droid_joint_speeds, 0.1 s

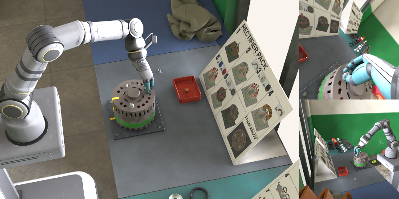R joints 12 26 34 93 -51 81 118, 499 10 134, 0 0 -100, 14 -99 0, 5, tips 12 31 103, 20 46 105, 5 51 105. Torso joints 495. Base. Camera 315 -1001 1279, 12 64 -76, 98 -21 -2

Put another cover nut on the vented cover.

[-0.25, 0.43, -0.22, -0.68, 0.29, 0.70, 0.71, 1.00, 0.000, 0.000, 0.000, 0.000, 0.000, 0.000, 0.000, 0.000, 0.000, -0.001, 0.000, 0.000, 0.00]
